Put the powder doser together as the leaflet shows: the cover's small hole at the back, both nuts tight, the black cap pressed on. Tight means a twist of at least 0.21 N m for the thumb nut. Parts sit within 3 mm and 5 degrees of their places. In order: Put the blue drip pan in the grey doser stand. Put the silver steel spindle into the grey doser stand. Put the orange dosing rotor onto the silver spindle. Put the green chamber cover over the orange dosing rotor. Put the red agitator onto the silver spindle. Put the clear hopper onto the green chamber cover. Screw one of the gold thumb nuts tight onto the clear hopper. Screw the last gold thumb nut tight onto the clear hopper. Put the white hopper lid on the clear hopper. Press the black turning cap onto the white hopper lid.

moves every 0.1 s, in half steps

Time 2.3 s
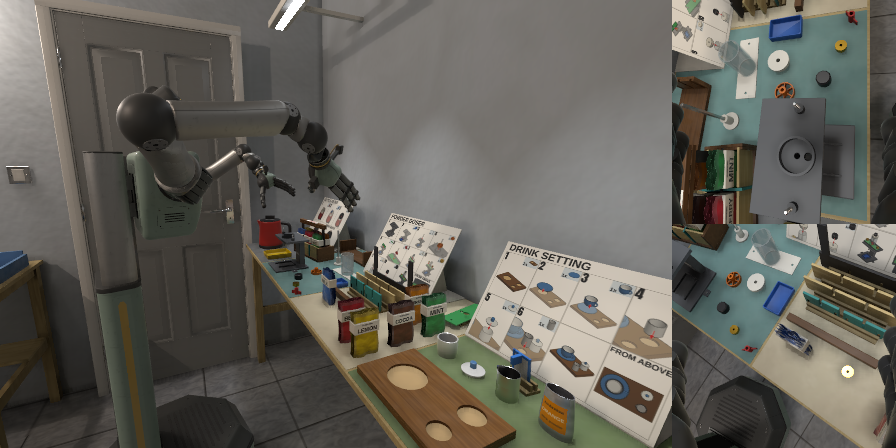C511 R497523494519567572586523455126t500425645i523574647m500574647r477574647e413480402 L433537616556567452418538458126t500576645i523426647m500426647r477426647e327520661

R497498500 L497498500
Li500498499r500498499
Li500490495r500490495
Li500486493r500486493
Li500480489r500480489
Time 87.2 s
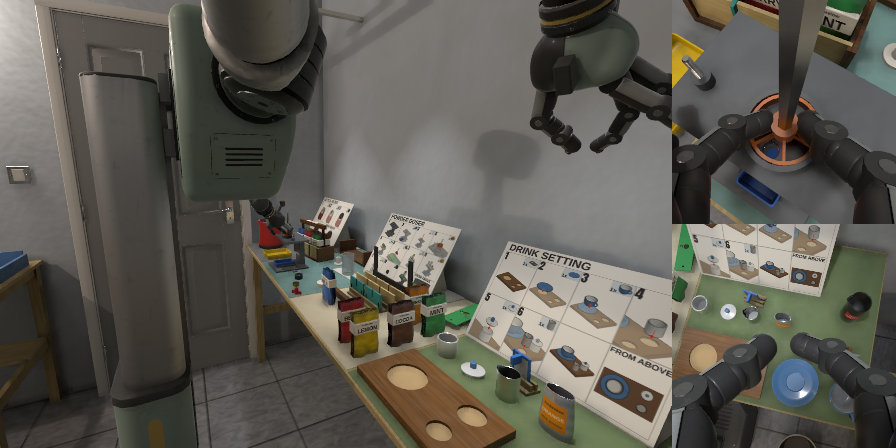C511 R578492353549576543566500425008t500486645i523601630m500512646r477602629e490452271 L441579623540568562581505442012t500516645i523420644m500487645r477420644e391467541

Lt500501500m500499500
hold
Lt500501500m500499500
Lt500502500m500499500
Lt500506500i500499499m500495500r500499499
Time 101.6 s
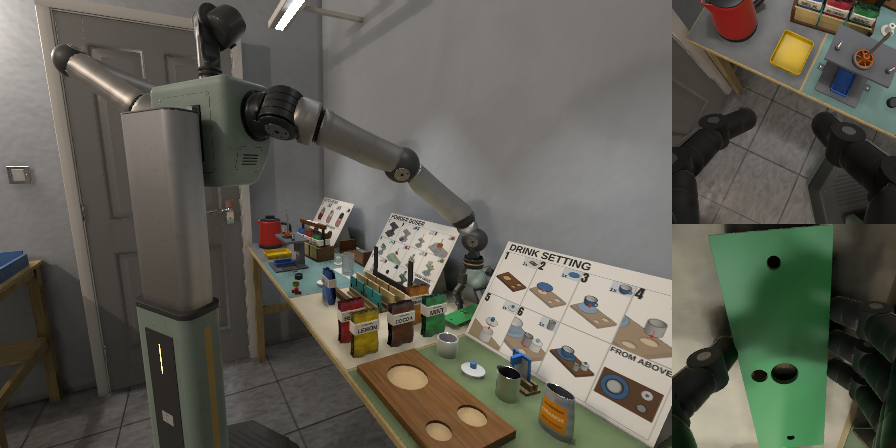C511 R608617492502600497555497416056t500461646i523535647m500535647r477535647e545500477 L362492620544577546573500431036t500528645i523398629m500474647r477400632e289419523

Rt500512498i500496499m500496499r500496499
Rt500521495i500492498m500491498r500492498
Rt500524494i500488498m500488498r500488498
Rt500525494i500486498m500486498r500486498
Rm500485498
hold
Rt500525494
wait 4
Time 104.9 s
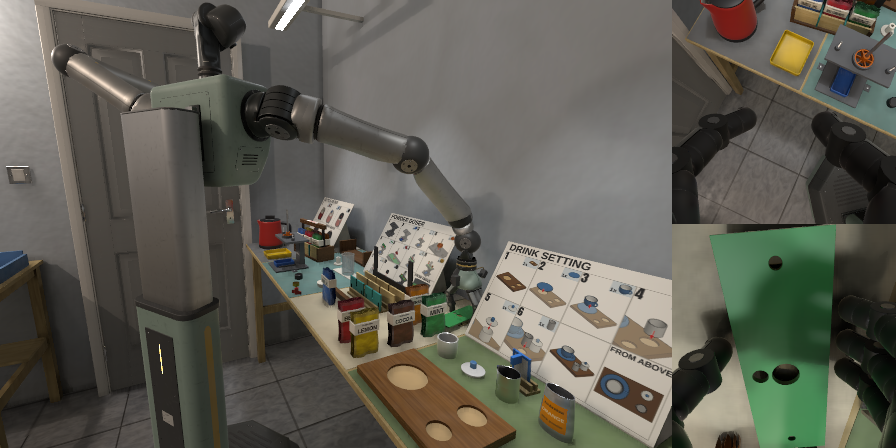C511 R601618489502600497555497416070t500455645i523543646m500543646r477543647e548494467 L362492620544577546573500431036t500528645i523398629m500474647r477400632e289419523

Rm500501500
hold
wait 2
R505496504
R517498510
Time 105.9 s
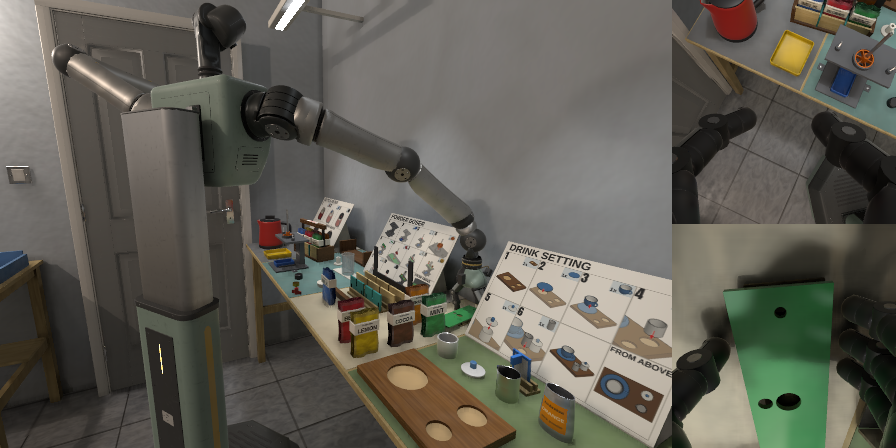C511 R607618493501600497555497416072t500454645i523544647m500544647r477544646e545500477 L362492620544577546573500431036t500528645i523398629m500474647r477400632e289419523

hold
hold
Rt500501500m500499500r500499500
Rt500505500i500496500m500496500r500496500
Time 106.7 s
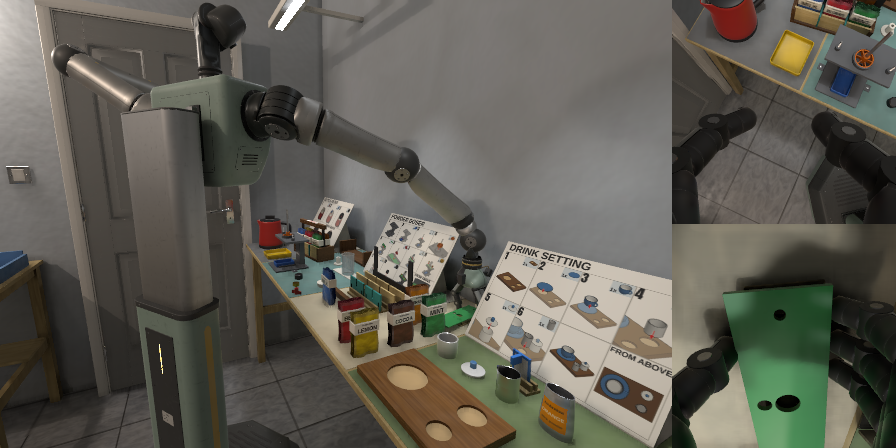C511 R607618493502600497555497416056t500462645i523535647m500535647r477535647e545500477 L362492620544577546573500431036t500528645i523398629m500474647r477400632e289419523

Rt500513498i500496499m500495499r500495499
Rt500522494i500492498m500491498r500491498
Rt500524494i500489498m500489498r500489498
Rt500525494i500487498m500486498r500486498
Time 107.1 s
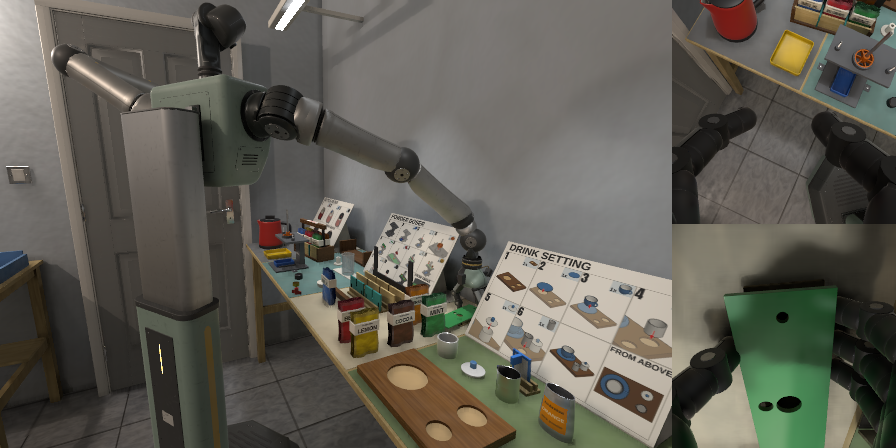C511 R607618493502600497555497416043t500471643i523532646m500532646r477532646e545500477 L362492620544577546573500431036t500528645i523398629m500474647r477400632e289419523

Rt500524494i500487498m500485498r500485498
Rt500514496i500489498m500489498r500488498
Rt500506499i500493499m500492499r500492499
R498484497t500502501i500496500m500495500r500495500
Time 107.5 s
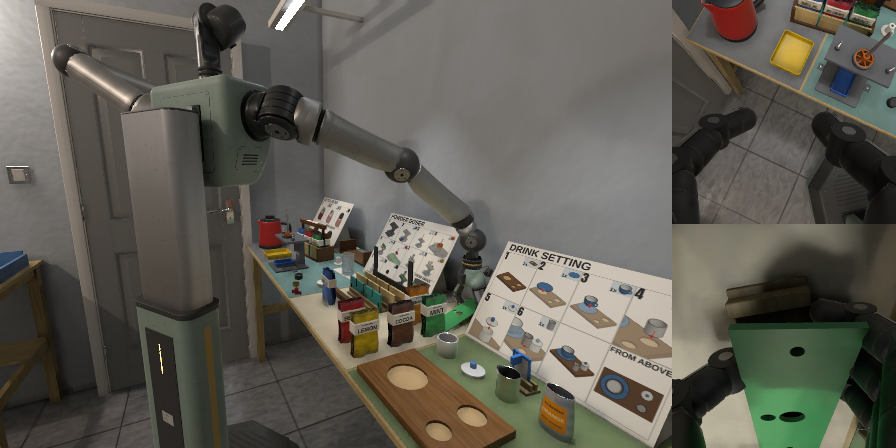C511 R607618493502600497555497416029t500479642i523525645m500525645r477525645e545500477 L362492620544577546573500431036t500528645i523398629m500474647r477400632e289419523

R496466498t500500502i500499501m500498501r500498501
R496440501t500499501i500501501m500500501r500499501
R494418505t500499500i500502501r500499500
R495434504t500499500m500501500r500499500
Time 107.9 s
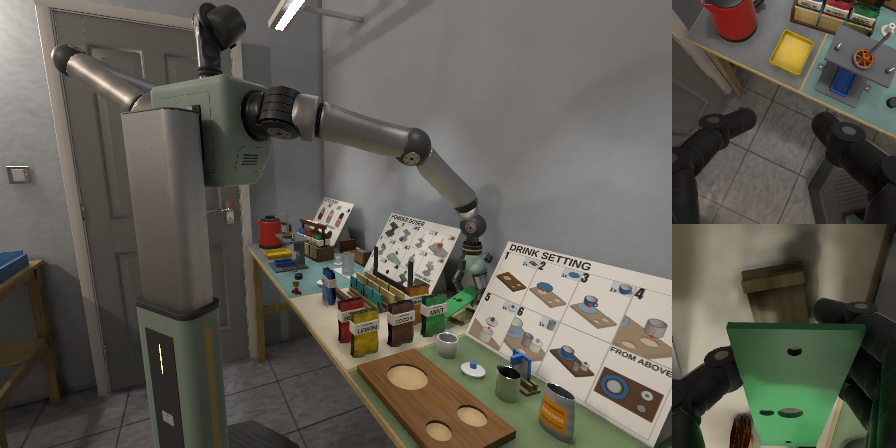C511 R607604494502600498555497416034t500475644i523527646m500526646r477526646e549488469 L362492620544577546573500431036t500528645i523398629m500474647r477400632e289419523

R496470501t500499501
Rt500500501i500499500m500499500
R498498501t500496501i500502500m500502500r500503500
hold
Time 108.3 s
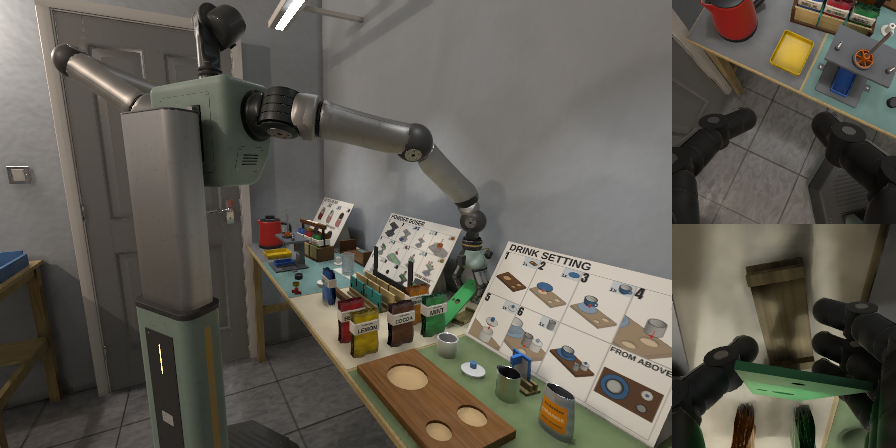C511 R606603494502600497555497416036t500473645i523527646m500527646r477527646e550486467 L362492620544577546573500431036t500528645i523398629m500474647r477400632e289419523

R499504498502500499500m500503500
R500514500504500495500
R501520502504500492500t500498500
R501522502506500491500
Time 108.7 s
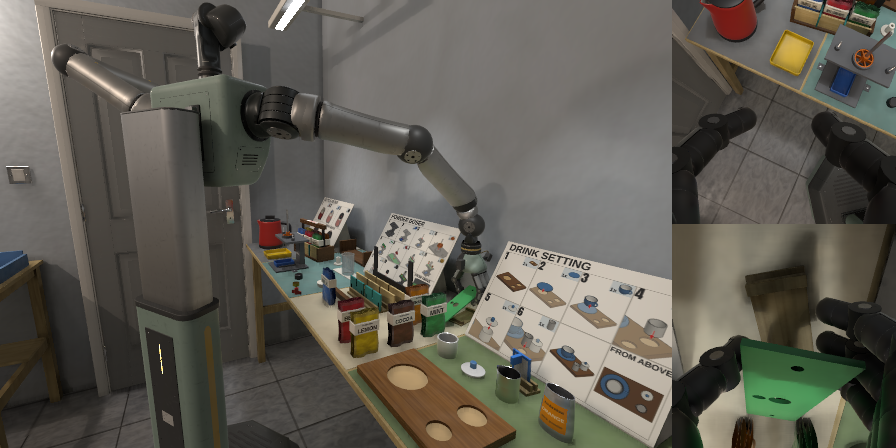C511 R607606494506600500555497416041t500470645i523529646m500529646r477529646e550487466 L362492620544577546573500431036t500528645i523398629m500474647r477400632e289419523

R503522500507500492500
R503520500505500494500
R502520503504500492500
R502522503506500491500
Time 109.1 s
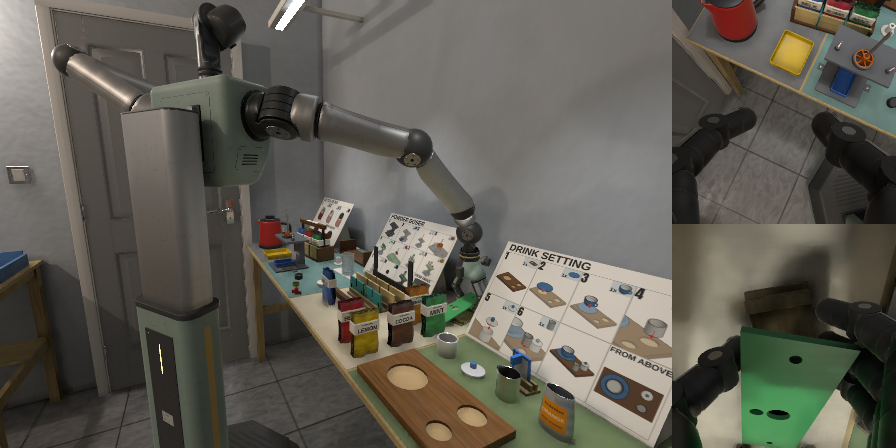C511 R608612495511599504555497416042t500470645i523529646m500529646r477529646e549489464 L362492620544577546573500431036t500528645i523398629m500474647r477400632e289419523

R503522500506500491500
R502520499506500491500
R500512500
R500504500
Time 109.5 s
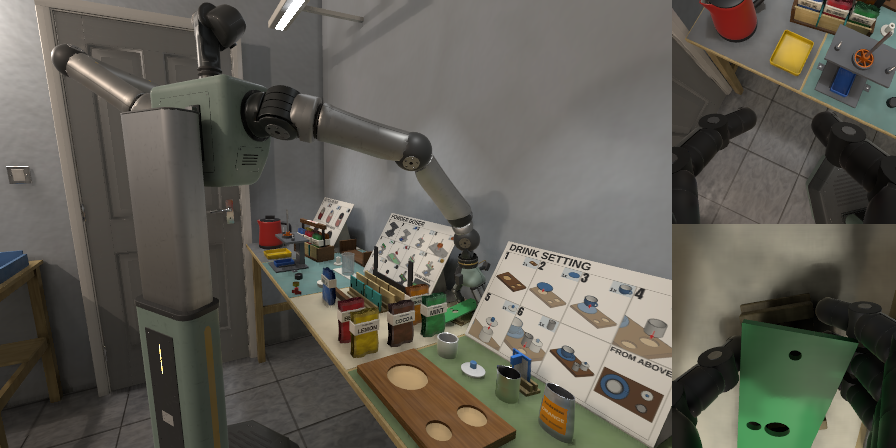C511 R609615495516599507554497416042t500469645i523529646m500529646r477529646e548492463 L362492620544577546573500431036t500528645i523398629m500474647r477400632e289419523

R498500501502500499500
hold
R499496498
Rt500498500i500503500m500502500r500503500
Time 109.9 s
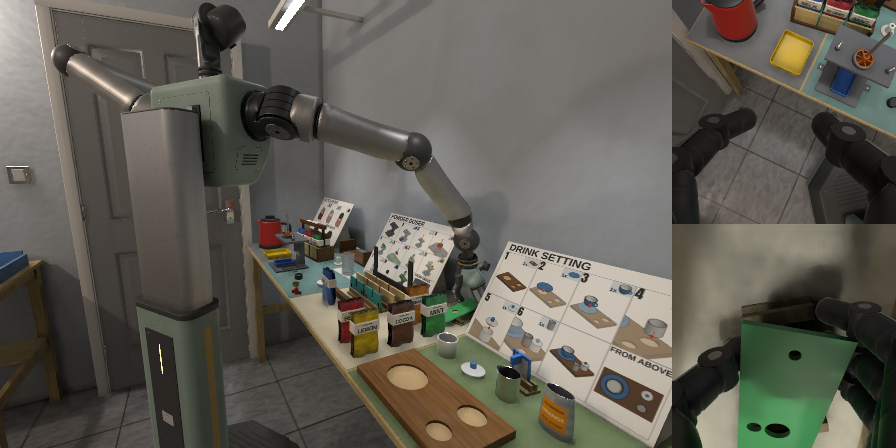C511 R609616495516598507554497416042t500469645i523529646m500529646r477529646e548492463 L362492620544577546573500431036t500528645i523398629m500474647r477400632e289419523

Rt500491501i500509501m500509501r500509501
Rt500486500i500514500m500514500r500514500
Rt500486500i500513500m500513500r500513500
hold
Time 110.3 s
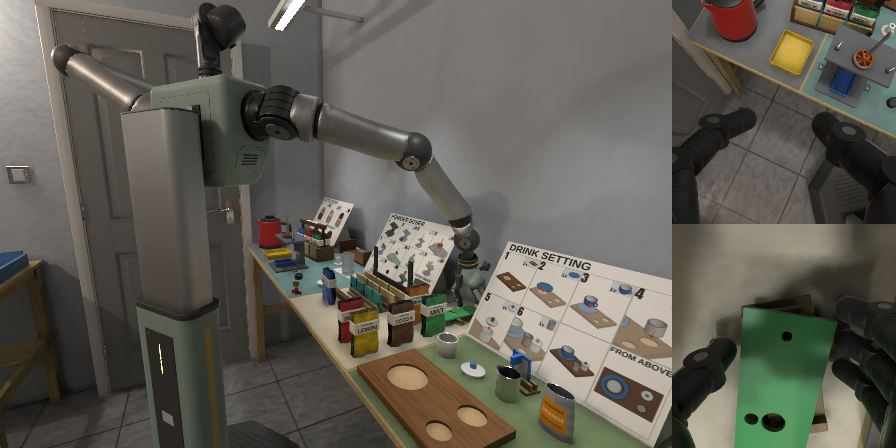C511 R609616495516598507554497416068t500457645i523542647m500542647r477542647e548492463 L362492620544577546573500431036t500528645i523398629m500474647r477400632e289419523

hold
Ri500502500r500502500
hold
hold
R492500496496510508500
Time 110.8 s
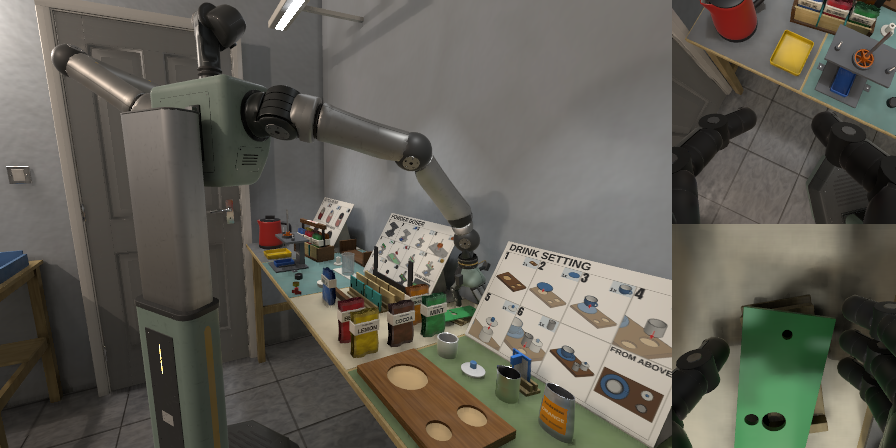C511 R609616495515599507554497416073t500454645i523545647m500544647r477545647e548492463 L362492620544577546573500431036t500528645i523398629m500474647r477400632e289419523

R486500495492520513500
R485500496492522516500
R486502495492522516500
R488504494492518513500
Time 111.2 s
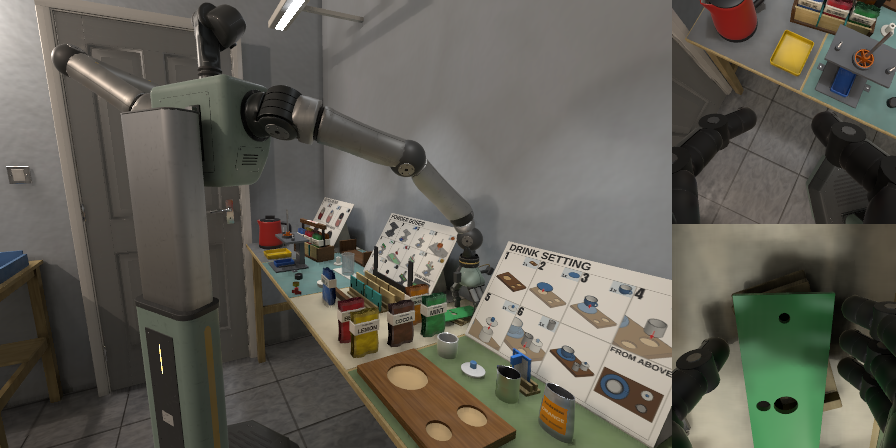C511 R606617494504600499539498408073t500454645i523545647m500544647r477545647e547496471 L362492620544577546573500431036t500528645i523398629m500474647r477400632e289419523

R491504494494512509500
R495502496
R496500498
R498498497500500500500
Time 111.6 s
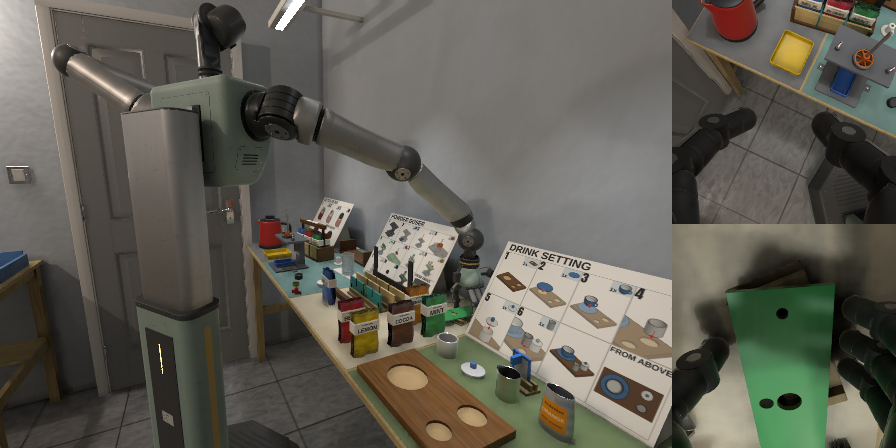C511 R605617494501600497536497407073t500454645i523545647m500544647r477545647e545499476 L362492620544577546573500431036t500528645i523398629m500474647r477400632e289419523

R499498498
hold
hold
Rt500502500i500498500m500498500r500499500
Rt500505500i500495500m500495500r500495500
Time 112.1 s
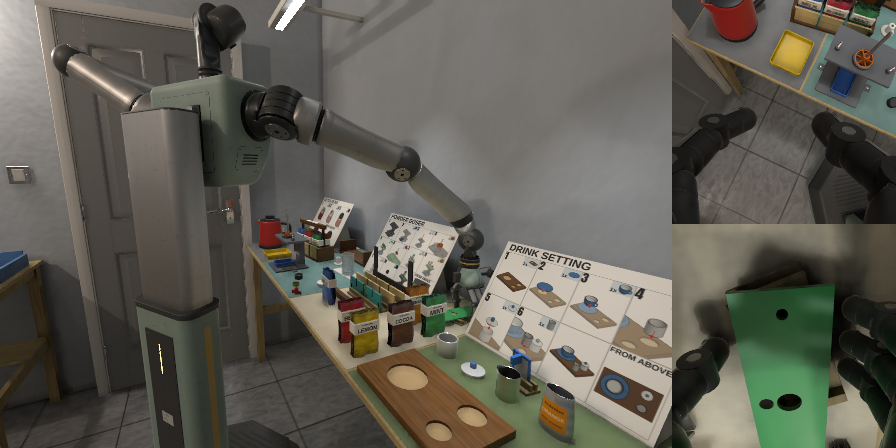C511 R605618494501600497536497407073t500454645i523545647m500544647r477545647e545500476 L362492620544577546573500431036t500528645i523398629m500474647r477400632e289419523

Rt500509500i500491500m500491500r500492500
Rt500511500i500489500m500489500r500489500
Rt500511500i500489500m500489500r500489500
Rt500505499i500498499m500498499r500497499
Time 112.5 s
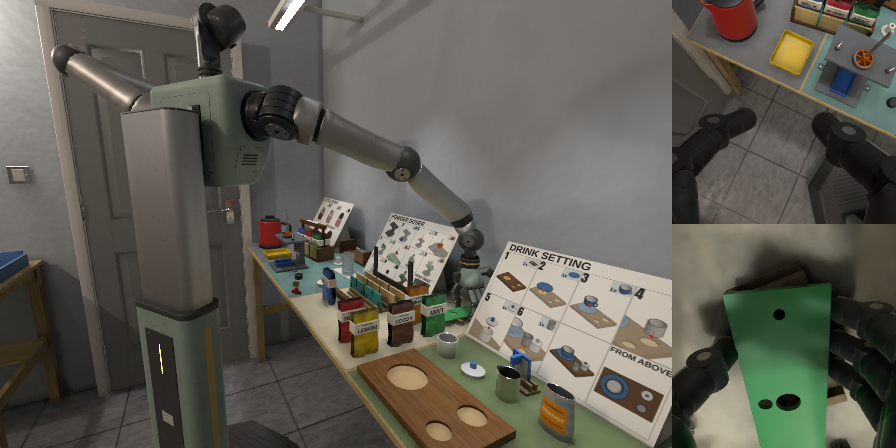C511 R605617494501600497536497407056t500461645i523535647m500535647r477535647e545500476 L362492620544577546573500431036t500528645i523398629m500474647r477400632e289419523

Rt500514497i500495499m500495499r500495499
Rt500524494i500491498m500490498r500491498
Rt500524494i500489498m500488498r500489498
Rt500525494i500486498m500485498r500486498
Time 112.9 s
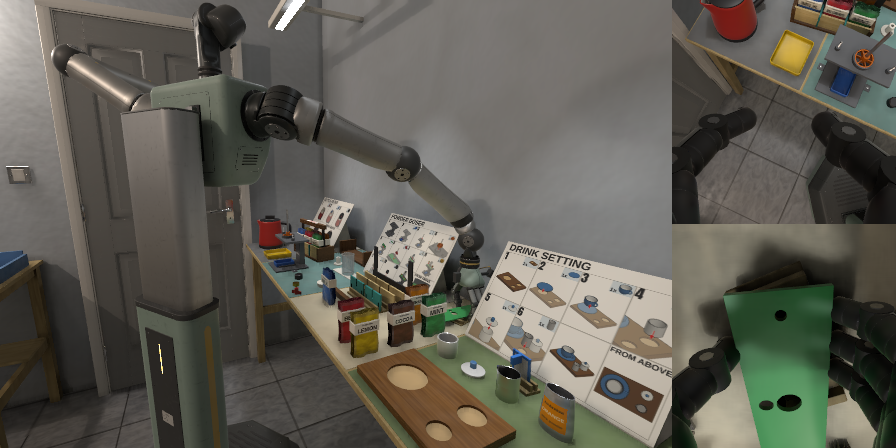C511 R605617494501600497536497407055t500463645i523536646m500536646r477536647e545500476 L362492620544577546573500431036t500528645i523398629m500474647r477400632e289419523

hold
Rt500523494i500486498m500486498r500486498
Rt500489503i500504501m500504501r500504501
Rt500483505i500507502m500507502
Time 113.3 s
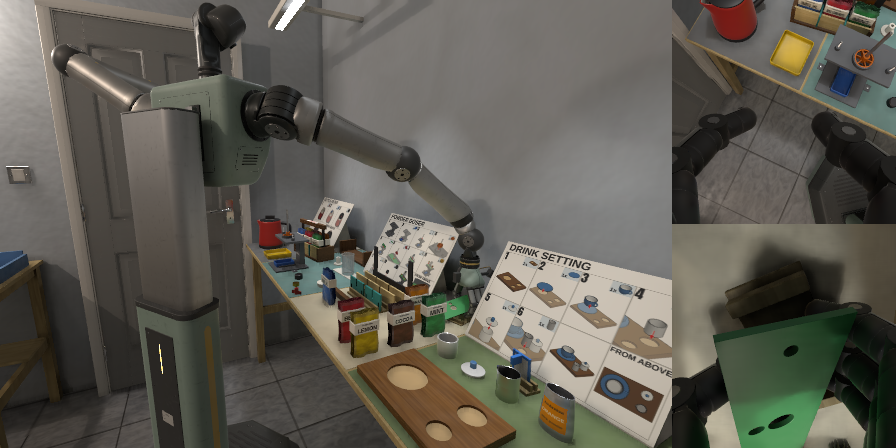C511 R605618494501600497536497407021t500484640i523523645m500522645r477523645e545500476 L362492620544577546573500431036t500528645i523398629m500474647r477400632e289419523

Rt500483505m500507502r500507502
Rt500492502r500503501
hold
hold
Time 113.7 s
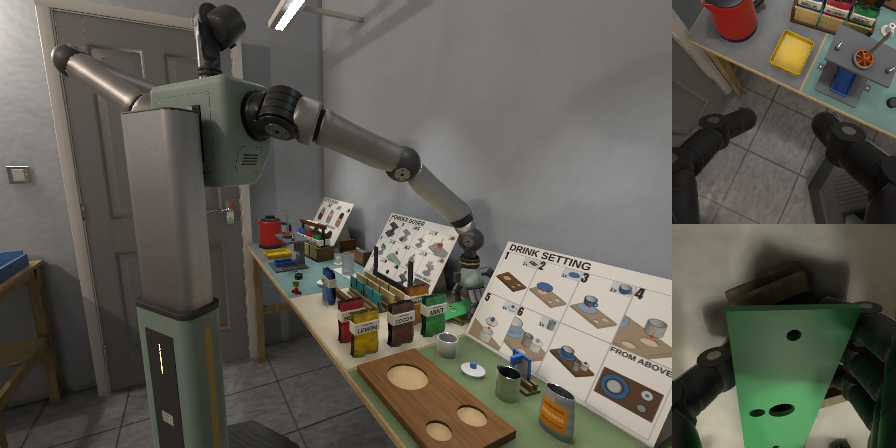C511 R605618494501600497536497407043t500469645i523529647m500529647r477530647e545500476 L362492620544577546573500431036t500528645i523398629m500474647r477400632e289419523

hold
R499494496
R504490492
R507492490
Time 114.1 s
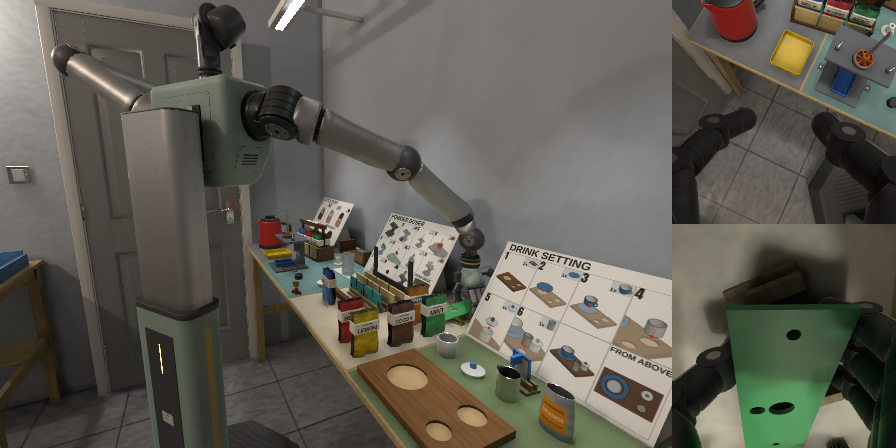C511 R606617493501600497536497407043t500468645i523530647m500529647r477530647e545499476 L362492620544577546573500431036t500528645i523398629m500474647r477400632e289419523

R509496488
R509498488r500499500
R512496489
hold
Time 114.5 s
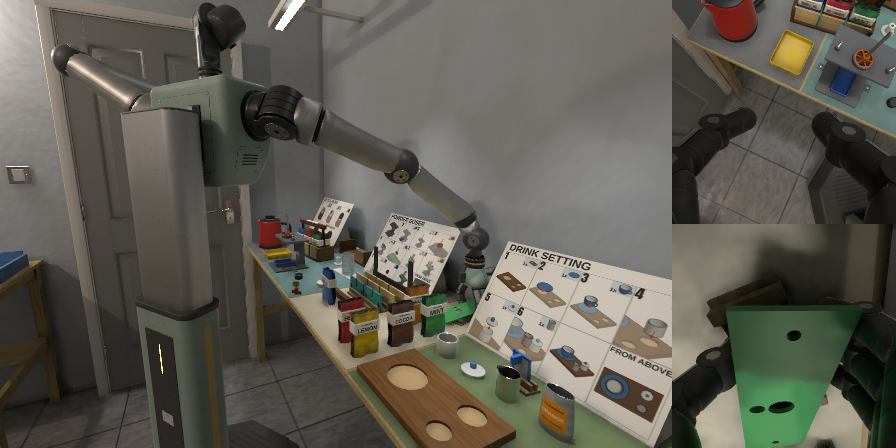C511 R608617491501600497536497407043t500468645i523530647m500529647r477530647e544502478 L362492620544577546573500431036t500528645i523398629m500474647r477400632e289419523

Rt500501500
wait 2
Rt500497500i500503500m500504500r500503500
Rt500492500i500507500m500507500r500507500
Rt500488500i500510500m500510500r500510500
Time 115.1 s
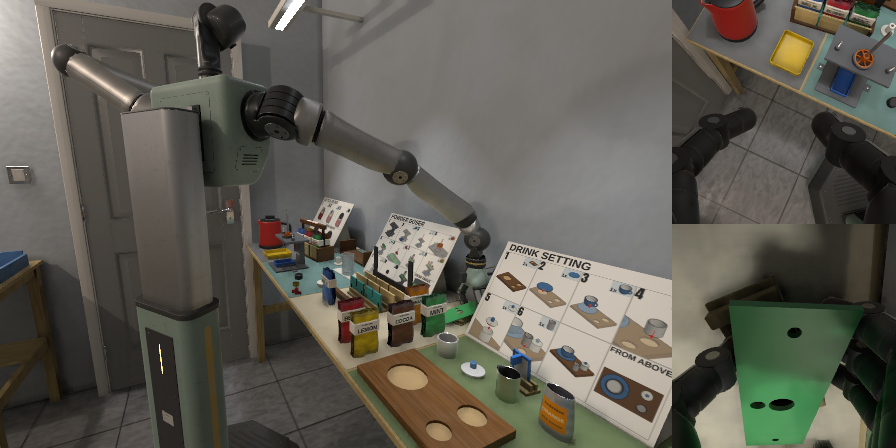C511 R608616491501600497536497407048t500466645i523532647m500532647r477532647e544502478 L362492620544577546573500431036t500528645i523398629m500474647r477400632e289419523

Rt500488500i500511500m500511500r500511500
Rt500490500i500510500m500510500r500510500
Rt500494500
hold
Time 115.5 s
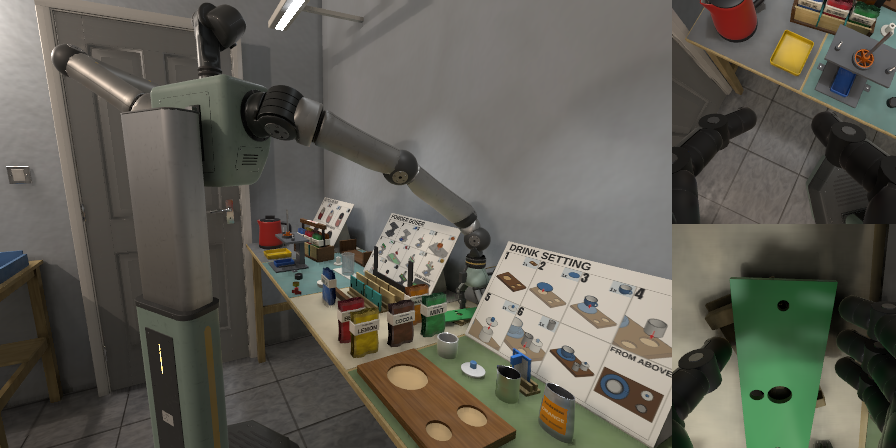C511 R608616491501600497536497407071t500455645i523544647m500544647r477544647e544502478 L362492620544577546573500431036t500528645i523398629m500474647r477400632e289419523

hold
hold
hold
R499500498500508500500t500503500i500497500m500497500r500497500
R499500498500514500500t500506500
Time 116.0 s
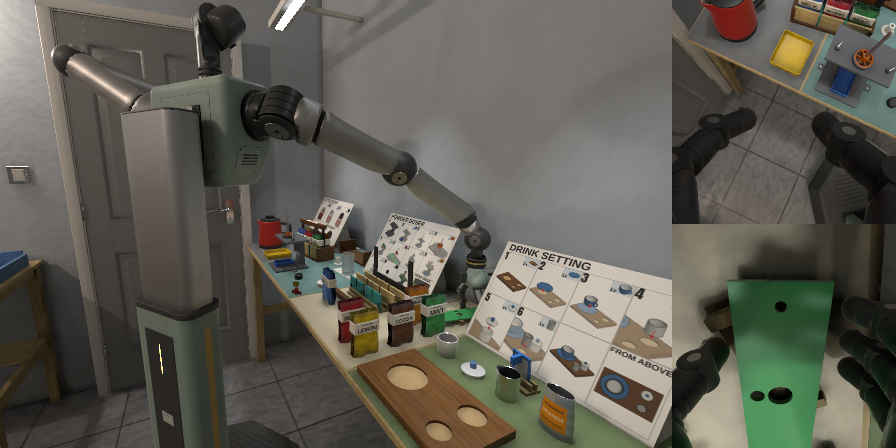C511 R609616491501600497534497406073t500454645i523545647m500544647r477545647e543503479 L362492620544577546573500431036t500528645i523398629m500474647r477400632e289419523

R498500501502514499500t500501500i500499500m500499500r500499500e492514513
R498500501500514497500t500503500i500498500m500498500r500498500
Rt500499500i500499500m500499500r500499500
R497498500500502500500
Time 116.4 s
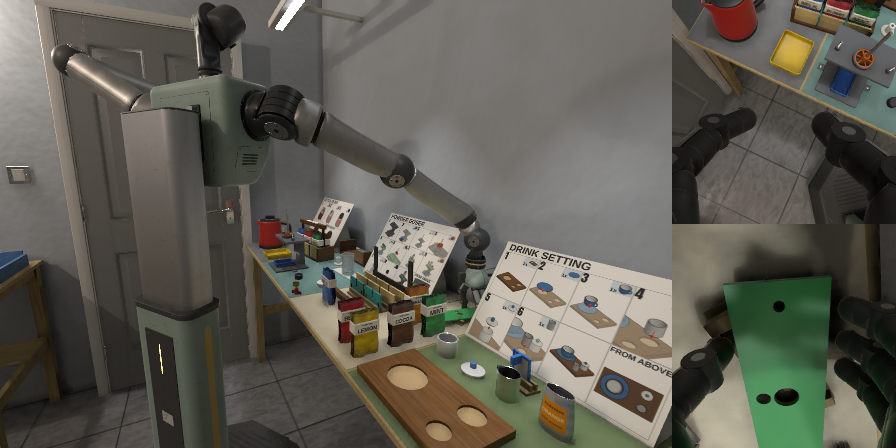C511 R609617491501600497525497403067t500457645i523542647m500542647r477542647e542505480 L362492620544577546573500431036t500528645i523398629m500474647r477400632e289419523

hold
hold
R498498501t500502500i500498500m500498500r500499500
R500498503t500505500i500495500m500495500r500495500
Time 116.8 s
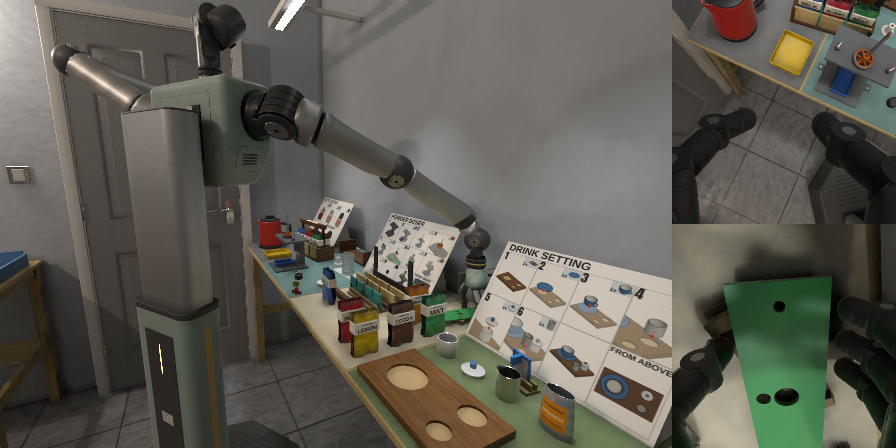C511 R609617491501600497525497403067t500457645i523542647m500542647r477542647e542505481 L362492620544577546573500431036t500528645i523398629m500474647r477400632e289419523

Rt500509500i500492500m500492500r500492500
R499496498t500505500i500495500m500495500r500490500
Rt500505500i500495500m500495500r500495500
Rt500502500i500499500m500499500r500500499
Rt500506499i500498499m500498499r500499499
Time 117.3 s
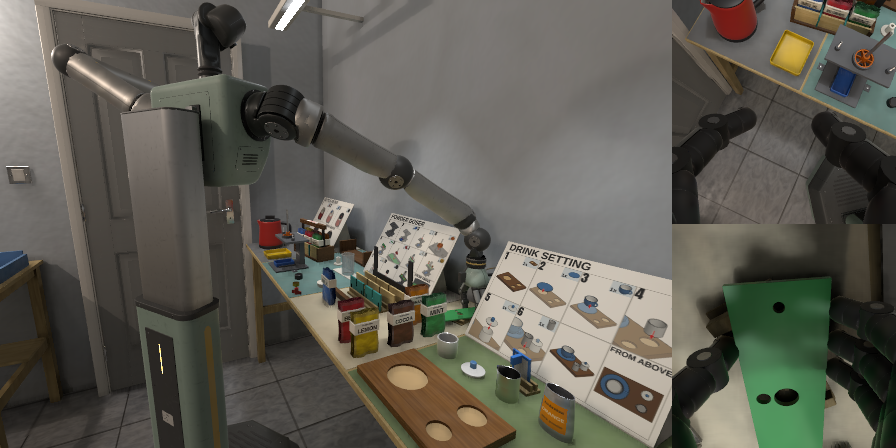C511 R609617492501600497525497403057t500461645i523536647m500536647r477536647e541506482 L362492620544577546573500431036t500528645i523398629m500474647r477400632e289419523

Rt500508498i500498499m500497499r500498499
Rr500497500
Ri500496500r500496500
Rt500507499m500496500
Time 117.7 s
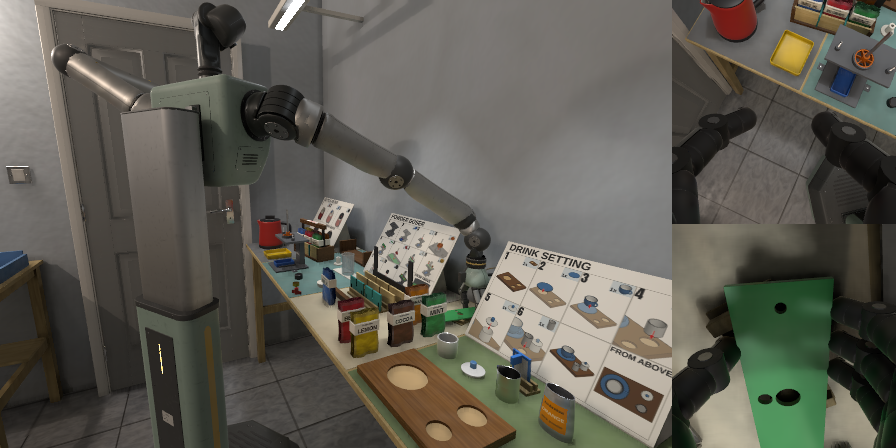C511 R609617492501600497525497403056t500462645i523537646m500536646r477536647e541506482 L362492620544577546573500431036t500528645i523398629m500474647r477400632e289419523

hold
Rt500508499m500495499r500495499
Rt500513498i500493499m500493499r500493499
Rm500492499
Rt500514498i500492499r500493499
hold
R496492498
R496486498
